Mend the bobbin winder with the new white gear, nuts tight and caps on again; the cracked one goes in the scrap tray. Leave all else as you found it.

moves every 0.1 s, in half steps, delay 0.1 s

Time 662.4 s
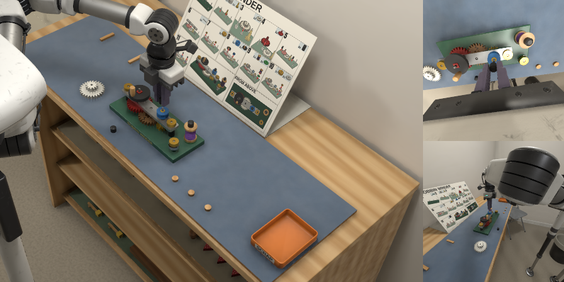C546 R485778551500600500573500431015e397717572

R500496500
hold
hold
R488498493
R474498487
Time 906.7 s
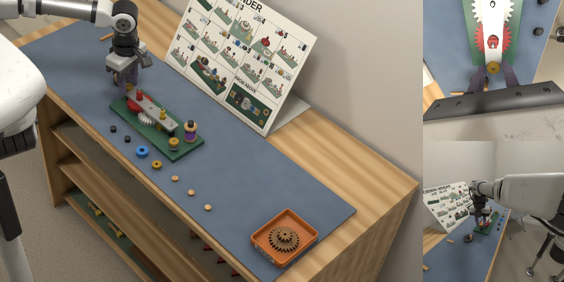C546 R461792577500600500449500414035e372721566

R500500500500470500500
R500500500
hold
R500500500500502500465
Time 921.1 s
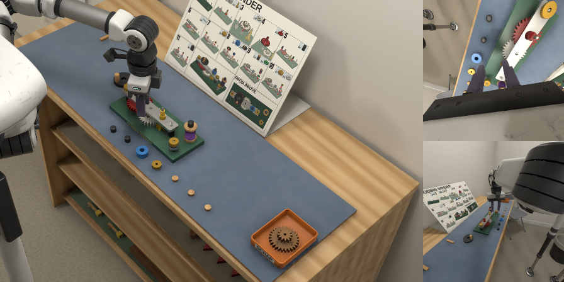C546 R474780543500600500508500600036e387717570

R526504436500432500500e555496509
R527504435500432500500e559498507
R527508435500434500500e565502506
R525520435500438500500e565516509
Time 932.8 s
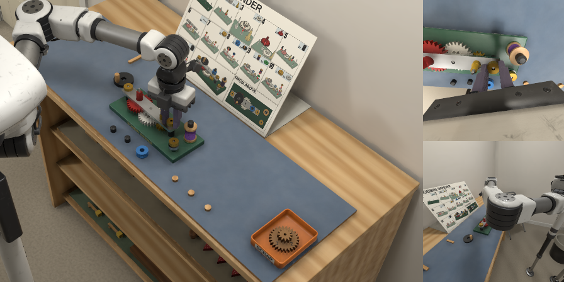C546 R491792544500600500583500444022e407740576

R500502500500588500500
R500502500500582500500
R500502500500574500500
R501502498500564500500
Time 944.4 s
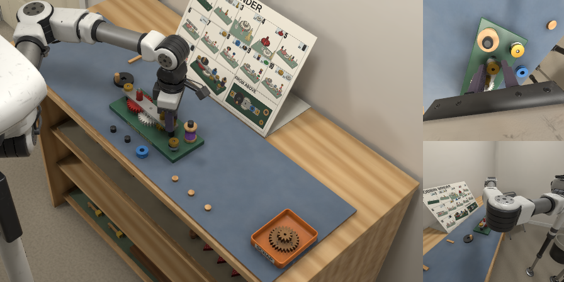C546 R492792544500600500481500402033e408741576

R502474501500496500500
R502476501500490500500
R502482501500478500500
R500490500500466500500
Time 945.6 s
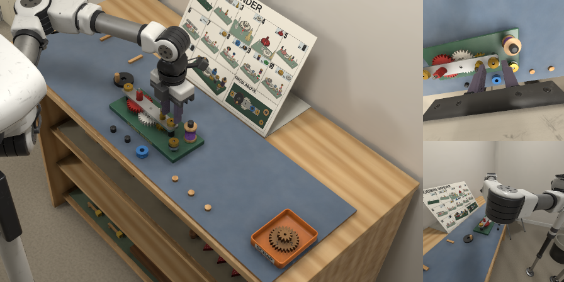C546 R492786544500600500577500437033e407734576

R500500500500392500500
R500500500500392500500
R500500500501392498500
R500498500501392498500
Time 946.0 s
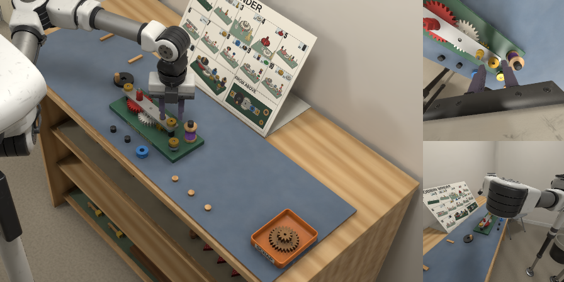C546 R492786544500600500599500511033e407729575

R500498500500392500500
R500500500498392499500
R500500500500392500500
R500498500500392500500
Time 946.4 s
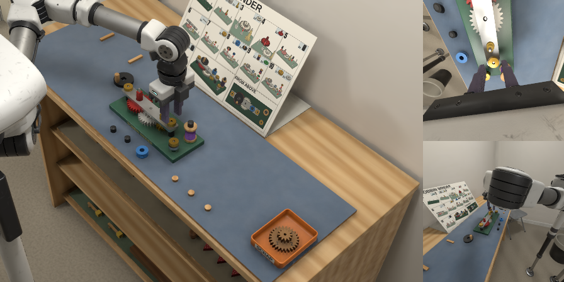C546 R492786544500600500562500578033e407723574

R500498500500392500500
R500500500500392500500
R501500498500392500500
R500500500500394500500e499504502
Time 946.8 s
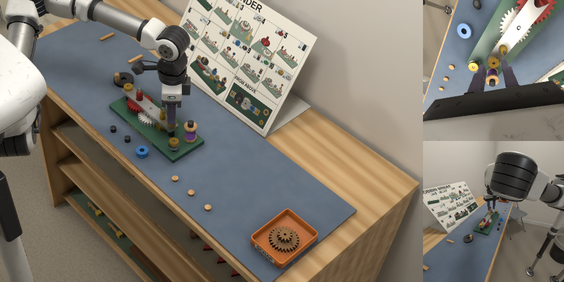C546 R491786544500600500487500599033e407717572

R499500502500394500500e496512505
R499502502500392500500
R500500500501392498500e500502500
R500500500501392498500e499510502
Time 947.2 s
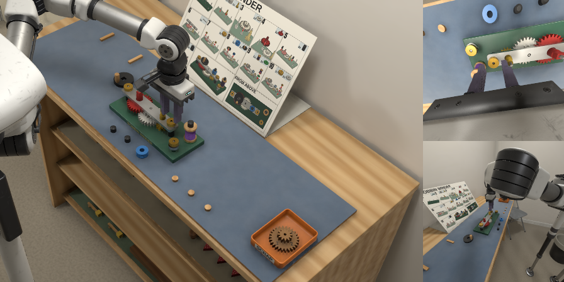C546 R491786544500600500421500561033e406715572

R500504503500392500500
R502508501499394502500e503506503
R501512498500402500500e503516505
R500518500500412500500
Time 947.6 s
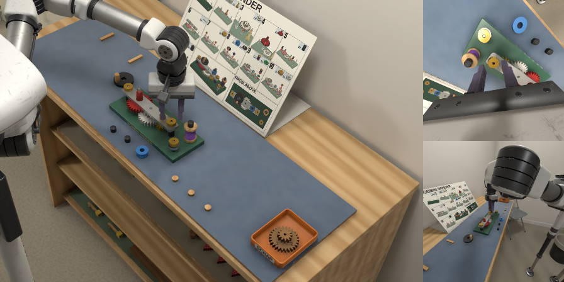C546 R492787544500600500401500486033e406716572

R499518502500424500500
R500514500500436500500
R500512500500448500500
R499510502500462500500
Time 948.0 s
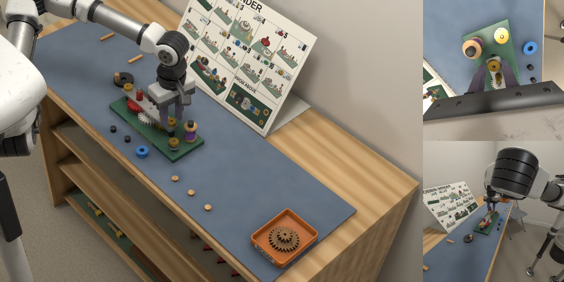C546 R492790544500600500424500435033e407716572

R499508502500478500500
R499506502500492500467
R500504500500500500500
hold
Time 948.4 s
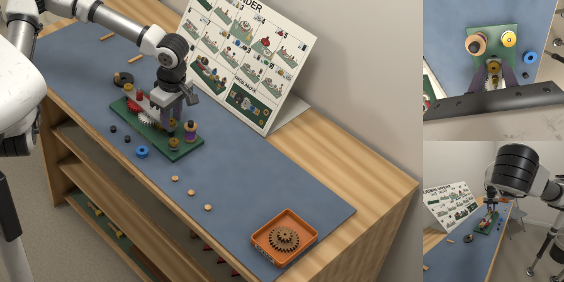C546 R492792544500600500438500421033e407715571

hold
hold
hold
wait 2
R502500501500514500500
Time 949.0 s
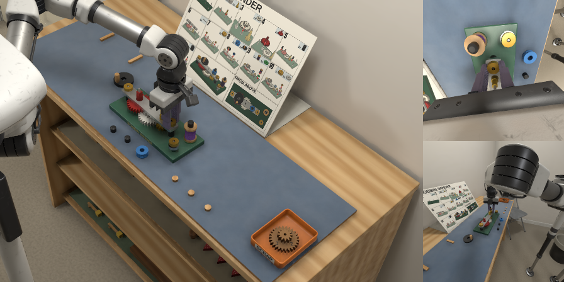C546 R491792544500600500438500422023e407715572

R502500501500528500500e499514504
R503500500500538500500
R501500498500546500500
R501500498500556500500
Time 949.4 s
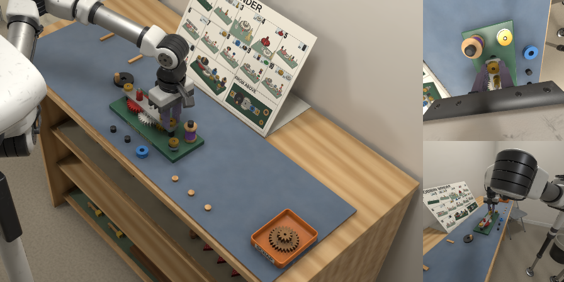C546 R491792544500600500425500433023e407717572

R501500498500564500500
R501500498500574500500
R501500498500582500500
R501500498500588500500
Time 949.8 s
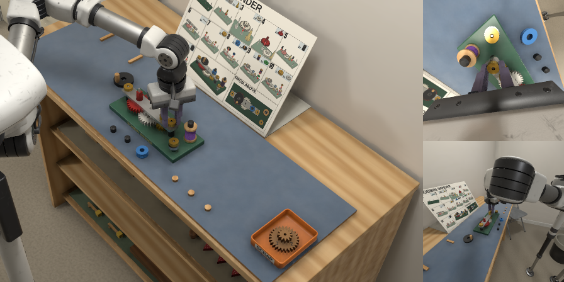C546 R491792544500600500404500473023e407720573

R500500497500590500500
R500500497500592500500
R498500499500592500500e498526506
R498500499500592500500
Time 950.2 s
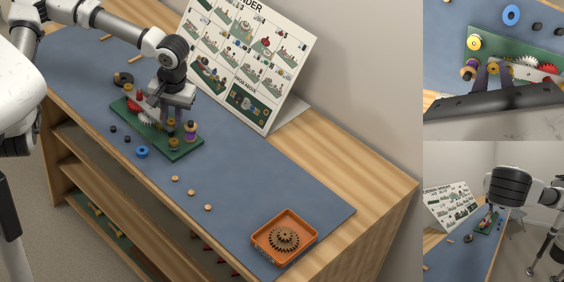C546 R492792544500600500407500537023e407724574

R498500499500592500500
R498500499500594500500
R498502499500594500500
R498502499500592500500
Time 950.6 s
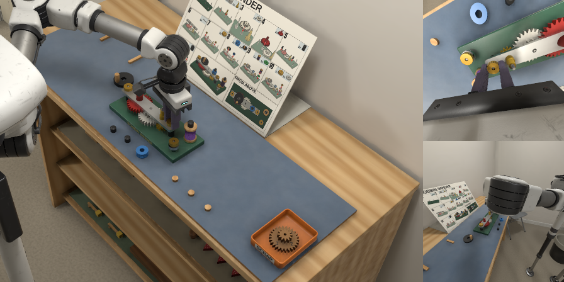C546 R492792544500600500450500587023e407728575

R498502499499592502500
R498502499499592502500
R498500499500592500500
R498500499500592500500
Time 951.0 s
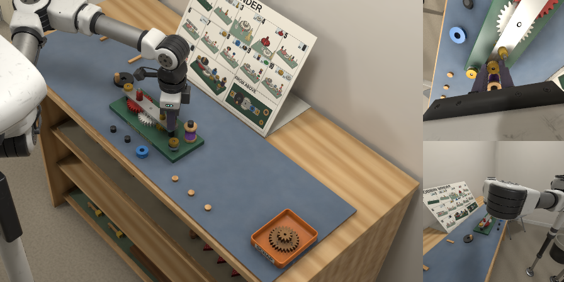C546 R492792544500600500516500599023e407731575

R498500499500590500500
R498502499500590500500
R499502502500592500500
R499502502500592500500e500520503
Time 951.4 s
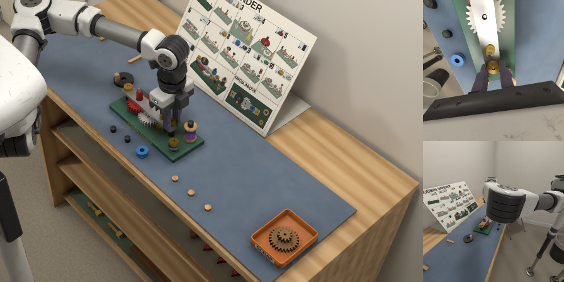C546 R492792544500600500574500568023e407734576

R499502502500590500500
R499502502500590500500
R500502503500592500500
R500502503500592500500
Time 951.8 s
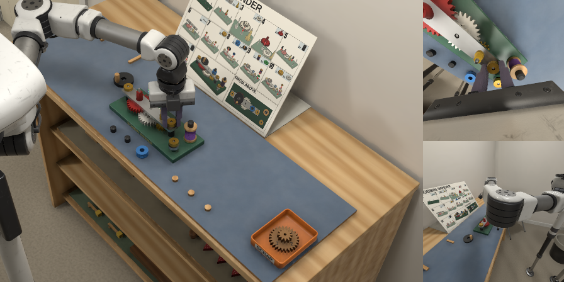C546 R492792544500600500600500507023e407737576

R500502503500590500500
R500500503500590500500
R503500503501590498500e503514500
R503500503501590498500
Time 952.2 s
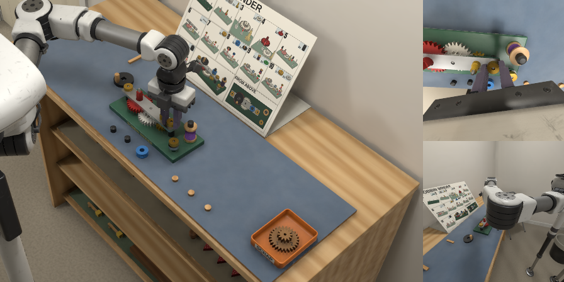C546 R491792544500600500583500444023e407739576

R503500503501588498500
R503500503500580500500
R503500503500574500500
R503502503501564498500
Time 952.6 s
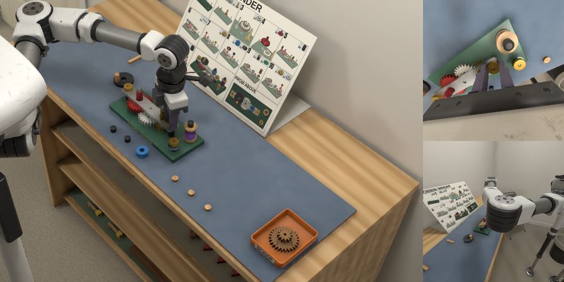C546 R491792544500600500533500406023e407741576

R502502501501556498500
R502502501501546498500
R503500503500538500500
R504500501500522500500
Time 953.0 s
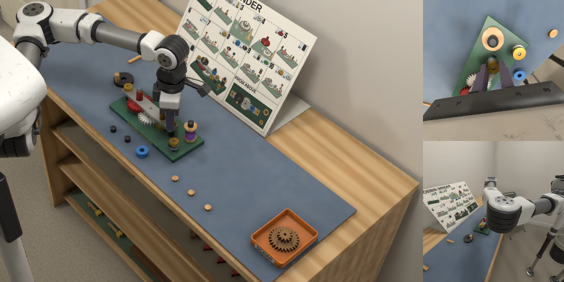C546 R491792544500600500491500400023e407742576

hold
hold
R503500500500500497514
R502500501500500497510
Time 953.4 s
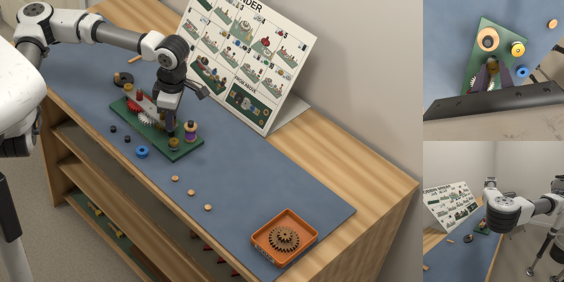C546 R491792544499600500481500402023e408742577

hold
R503500500500498500500
R501498498
R500488500
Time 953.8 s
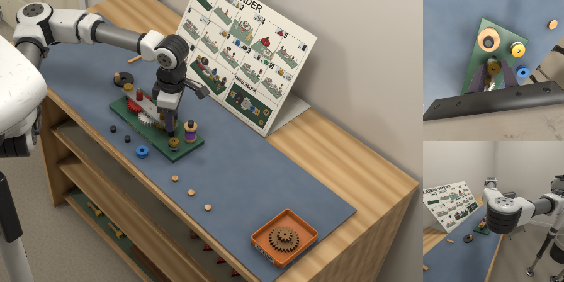C546 R492792544500600500481500402033e407742577

R500478500
R500474500500496500500
R501476498500490500500
R500484500500478500500
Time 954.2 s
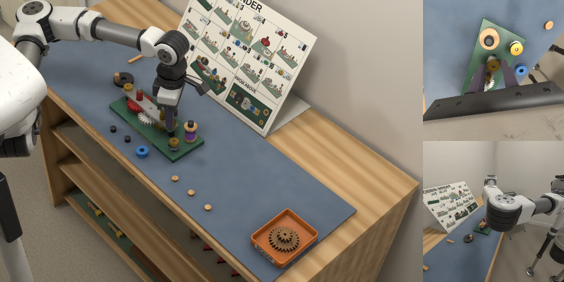C546 R492789544500600500482500402033e408740576

R502490501500466500500
R502496501500450500500
R500498500500438500500
R498500499500426500500e500496500
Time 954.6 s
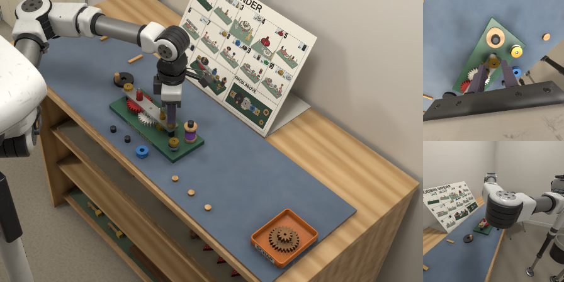C546 R492786544500600500507500400033e408738576

R498500499500414500500
R500500500500404500500
R500502500500396500500
R500500500500394500500
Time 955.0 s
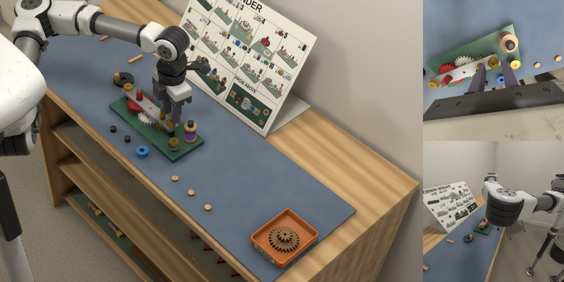C546 R492786544500600500563500423033e407736576

R500500500500392500500
R500500500500392500500
R500500500498392499500
R499500502498392499500
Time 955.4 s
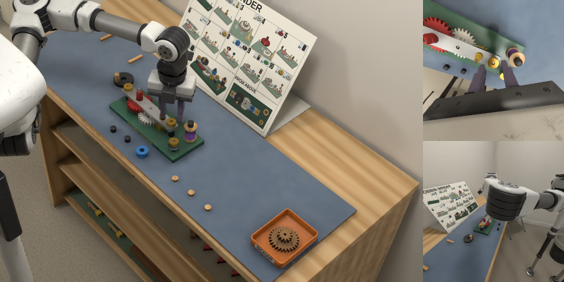C546 R492786544500600500600500491033e407731576

R500500500500392500500
R500498500500392500500
R500498500500392500500
R498500499500392500500
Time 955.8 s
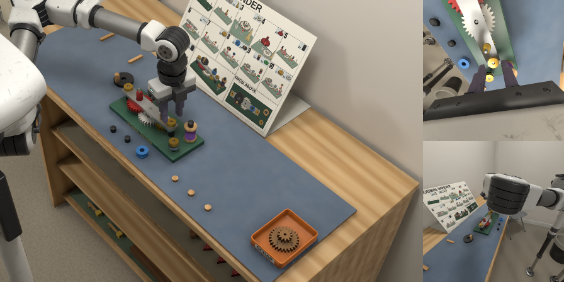C546 R492786544500600500576500565033e407726575

R500500500500392500500
R500500500500392500500
R500500500500392500500
R500500500500392500500
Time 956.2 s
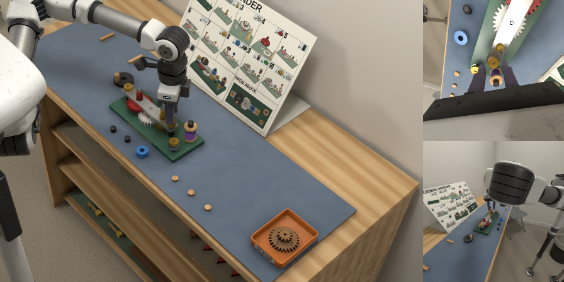C546 R491786544500600500507500600033e406720573

R500500500500394500500
R500500500500394500500e498494496
R500500500500392500500e499510502
R502500501500392500500
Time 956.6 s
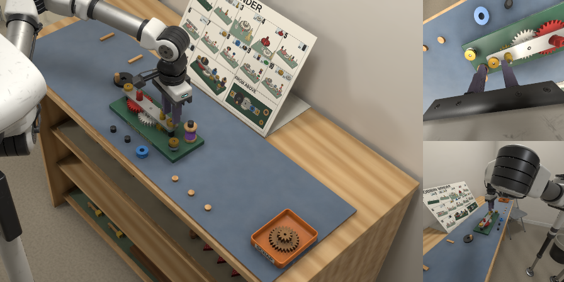C546 R491786544500600500434500575033e406716572

R502500501500392500500e500498500
R498504499500392500500e500510503
R498508499500394500500
R500514500500402500500
